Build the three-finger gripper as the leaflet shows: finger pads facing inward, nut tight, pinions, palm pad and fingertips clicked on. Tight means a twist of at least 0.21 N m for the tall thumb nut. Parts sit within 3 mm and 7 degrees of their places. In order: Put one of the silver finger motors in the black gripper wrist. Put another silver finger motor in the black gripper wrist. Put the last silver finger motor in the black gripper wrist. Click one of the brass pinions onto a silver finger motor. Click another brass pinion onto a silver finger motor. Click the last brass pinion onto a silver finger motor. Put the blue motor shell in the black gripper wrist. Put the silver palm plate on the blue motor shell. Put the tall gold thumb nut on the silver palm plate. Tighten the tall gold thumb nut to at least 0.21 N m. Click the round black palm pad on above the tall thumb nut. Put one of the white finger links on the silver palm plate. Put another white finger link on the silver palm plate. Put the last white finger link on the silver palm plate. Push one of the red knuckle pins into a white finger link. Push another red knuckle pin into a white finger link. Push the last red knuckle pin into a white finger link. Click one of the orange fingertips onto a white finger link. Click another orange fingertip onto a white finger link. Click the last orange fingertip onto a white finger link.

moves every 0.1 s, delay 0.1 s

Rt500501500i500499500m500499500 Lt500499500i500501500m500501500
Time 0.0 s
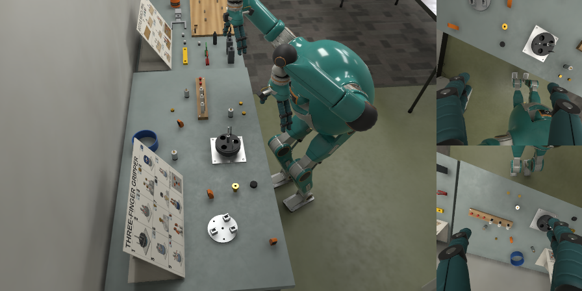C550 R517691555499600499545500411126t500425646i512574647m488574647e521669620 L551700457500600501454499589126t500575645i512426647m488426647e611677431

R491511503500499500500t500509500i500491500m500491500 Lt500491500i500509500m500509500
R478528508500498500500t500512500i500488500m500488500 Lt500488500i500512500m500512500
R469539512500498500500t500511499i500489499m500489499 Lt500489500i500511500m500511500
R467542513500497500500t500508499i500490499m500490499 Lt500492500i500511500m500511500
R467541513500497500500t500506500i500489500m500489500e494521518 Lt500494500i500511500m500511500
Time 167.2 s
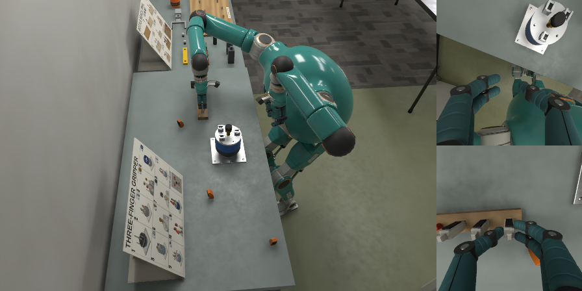C550 R482766542500600500506500400014t500484645i512515646m488515646e480702616 L554721473500600501460499592030t500524645i512477647m488477646e591684412

R500489500i500488496m500487495
R500496500
Ri500489496
Rm500488496
R501498497499500500500
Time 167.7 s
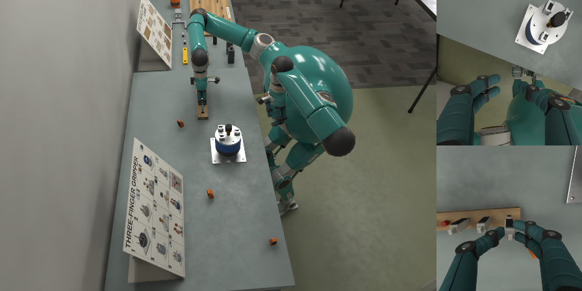C550 R483760542500600500506500400012t500486644i512514646m488515646e480701616 L554721473500600501460499592030t500524645i512477647m488477646e591684412

R508489483495500500500e499494492
R516478467491499500500t500513495e498489484
R520473460489498499500e498488479
R520473459489498499500t500512495i500490497m500489496e498490479
R520473460489498499500e498491479
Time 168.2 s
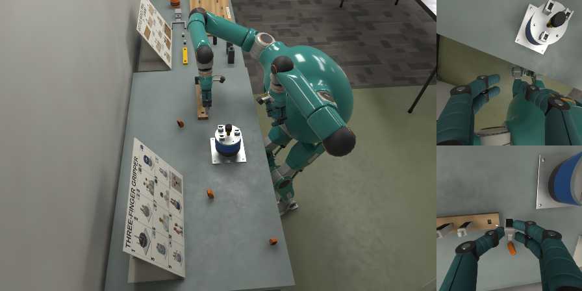C550 R488753530501599489508489401012t500485645i512514646m488515646e480697610 L554721473500600501460499592030t500524645i512477647m488477646e592684412

R520473460488498499500i500491497e499491479
R519473460488498500500
R519475460489498499500t500512495m500490496
R519483462489498499500t500511495
R517491466490498499500
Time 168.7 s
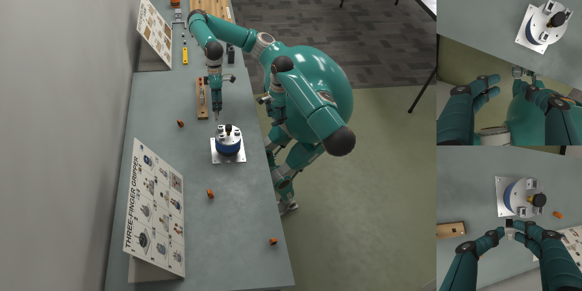C550 R500737505503594467512467407012t500485645i512514646m488515646e479692597 L554721473500600501460499592030t500524645i512477647m488477646e592684412

R510496480494499499500
hold
R500500500499500500500
hold
R499501501
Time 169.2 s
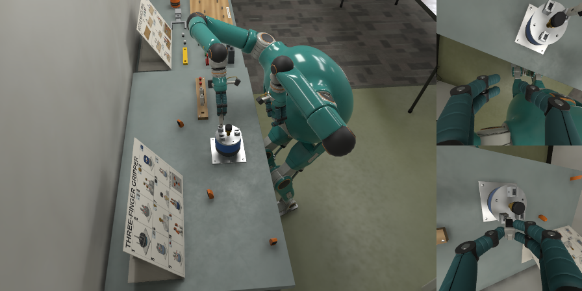C550 R504735497504591460513460409012t500485645i512514646m488515646e479692591 L554721473500600501460499592030t500524645i512477647m488477646e592684412

R499504503499500501500e501499504
R499507504e501499506
R500506504500500501500
R500503502503500501500
R500500498507500501500
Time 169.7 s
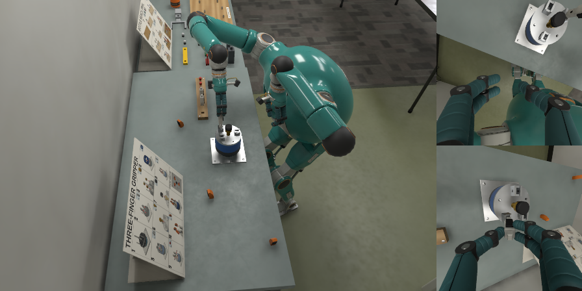C550 R503737499502591460513460409012t500485645i512514646m488515646e479692593 L554721473500600501460499592030t500524645i512477647m488477646e591684412

R500499495511500501500
R501499493512500501500
R501499493512500501500
R500500493511501501500
R500500493510501501500
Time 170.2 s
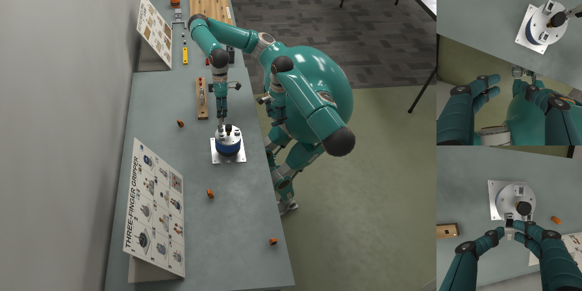C550 R503737496501598478513478403012t500485645i512514646m488514646e481689581 L554721473500600501460499592030t500524645i512477647m488477646e591684412

R500500493509500501500
R501501493509500501500
R501502494507500501500
R500503496505500501500
R500503498503500501500
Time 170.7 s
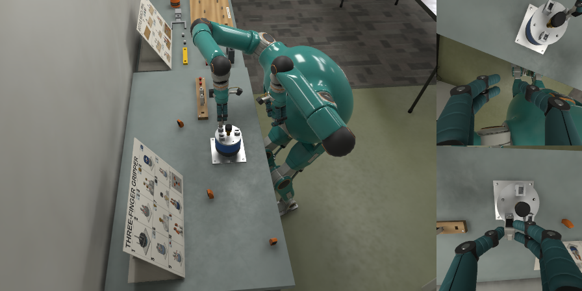C550 R504738493500600493513493401012t500485645i512514646m488514646e485687569 L554721473500600501460499592030t500524645i512477647m488477646e591684412

hold
R500500500500500500500
hold
R500501500
R500505500
R499509500
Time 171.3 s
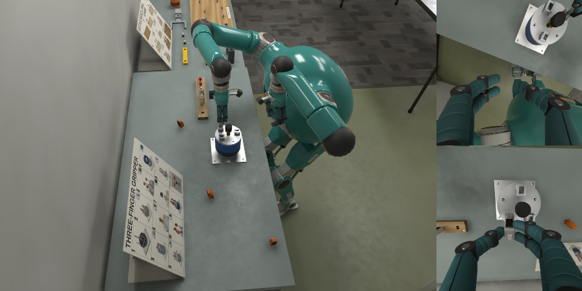C550 R504739493499600495513496401012t500485645i512514646m488514646e485687567 L554721473500600501460499592030t500524645i512477647m488477646e591684412

R499509500
R500507500
hold
Rt500513495i500491496m500489496
Rt500515494i500489496m500487495
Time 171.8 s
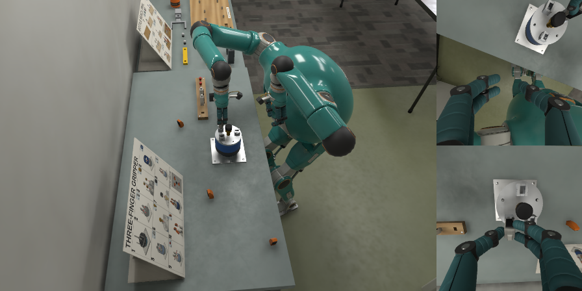C550 R504742493499600495513495401012t500485645i512514646m488514646e484689567 L554721473500600501460499592030t500524645i512477647m488477646e591684412

Rt500517493i500487495m500485494
Rt500514494i500490496m500488495
Rt500505499i500496499m500496499
Rt500499500i500501500m500501500
Rt500498500i500502500m500502500
Rt500497500i500503500m500503500
Rt500497500
Ri500502500m500502500
Rt500498500i500502500m500502500
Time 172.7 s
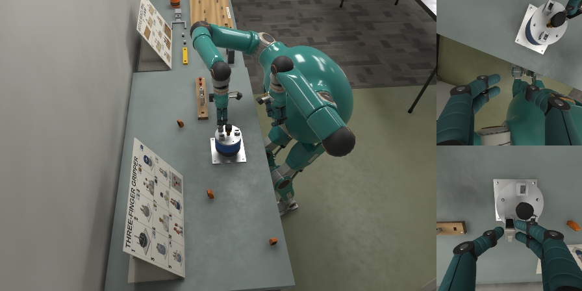C550 R504742493499600496513496401018t500482645i512517646m488518646e484689567 L554721473500600501460499592030t500524645i512477647m488477646e591684412

Rt500498500i500502500
hold
hold
Rm500501500
Ri500501500
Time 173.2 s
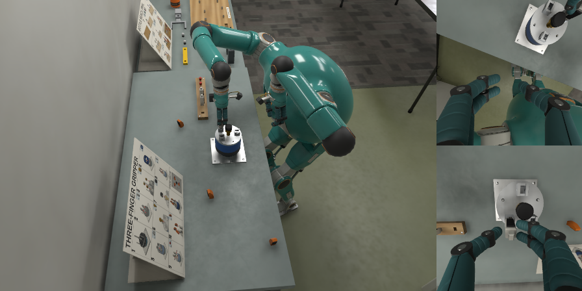C550 R504742493499600495513496401023t500479645i512520646m488520646e484689567 L554721473500600501460499592030t500524645i512477647m488477646e591684412

hold
R500498500t500496500i500504500m500503500
R500487500e504491501
R498475501e506486502
R491470507500499500500e503488508
R483472514501497500500e500491514 L498501503500498500500
R473477522501495500500e497495521 L487507517500486500500
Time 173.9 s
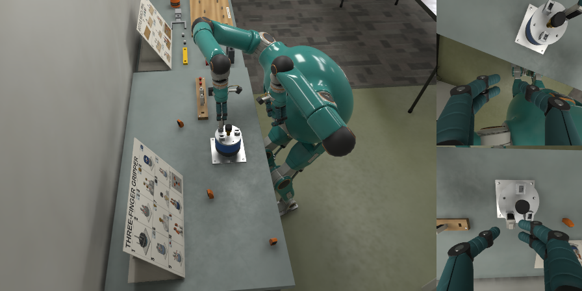C550 R502733494499600495514496401030t500476645i512523646m488523646e486685568 L554721473500600501460499592030t500524645i512477647m488477646e592684412

R467480528501494500500e495498526 L475512532500473500500
R463482531501494500500e495499527 L470514540500467500500
R463482530501494500500 L470514541500466500500e450488526
R464482530502494500500 L471515540500466501500e451492528
R464483530502494500500 L470515539500467501500
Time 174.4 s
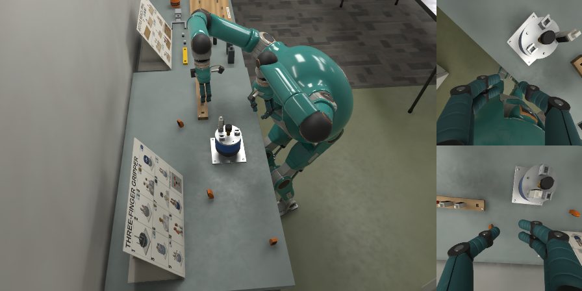C550 R487723507500600497523497403031t500475645i512523646m488523646e484683582 L543726487500600500427500569030t500524645i512477647m488477646e572677421

R464483530501494500500 L470515540500467501500e458496533
R466484528501494501500e504492516 L470515540501466501500e461498535
R479489517e505490510 L470515540501466501500
Re503494503 L470514540500466501500
R500501500501500500500 L471514539500466501500e472500540
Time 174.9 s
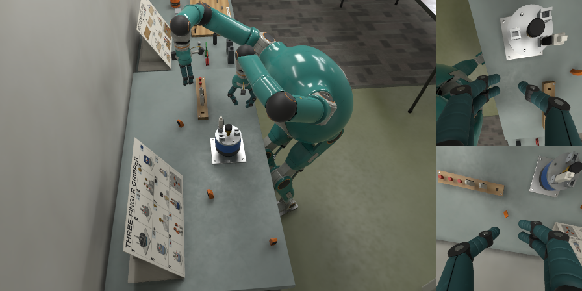C550 R468713524500600499534499406031t500475645i512523646m488523646e484681591 L525735511500600500400500506030t500524645i512477647m488477646e549674441

L470514540501466501500e471508539
L470515540501466501500
L469515540500466501500
L470514540500467501500
L470514540501467501500
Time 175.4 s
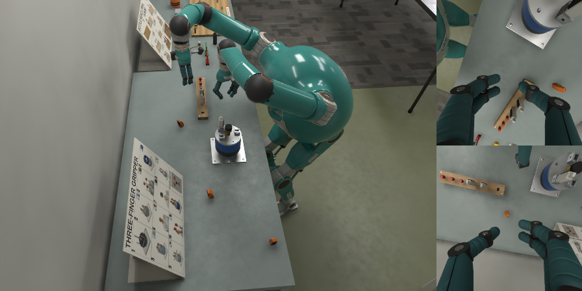C550 R467713524500600500534500406031t500475645i512523646m488523646e484681591 L510743531500600500413500450030t500524645i512477647m488477646e535676464

L470515540501466501500
L470514540500466501500
L470514540500467501500
L470514540500467501500
L471513538501468501500
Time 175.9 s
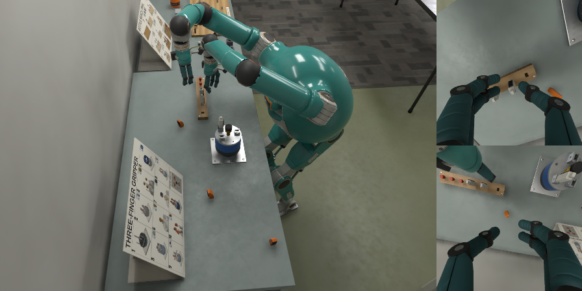C550 R468713524500600500534500406031t500475645i512523646m488523646e484681591 L494751553501600500460500408030t500524645i512477647m488477646e529682492

L473512535501470502500
L481508524500480501500
L492503510500492501500
hold
hold
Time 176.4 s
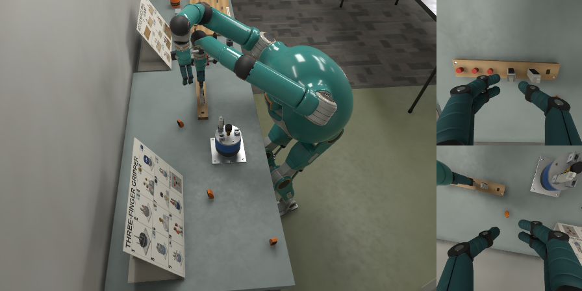C550 R468713524500600500534500406031t500475645i512523646m488523646e484681591 L481757570500600500508500400030t500524645i512477647m488477646e529694513

L501511497501500500500
L502521496
L501524497
L500521499
L501513500
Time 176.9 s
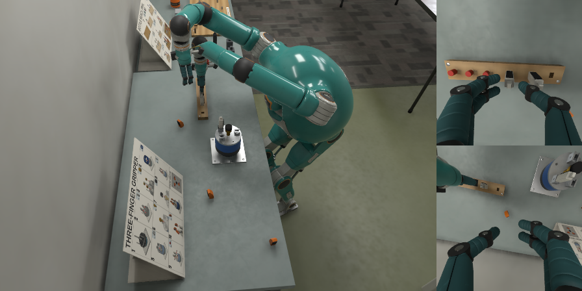C550 R468713524500600500534500406031t500475645i512523646m488523646e484681591 L481764568500600501508501400030t500524645i512477647m488477646e528695510

hold
L500500500
Lt500496500i500504500m500503500
Lt500489500i500511500m500511500
Lt500492500i500508500m500508500
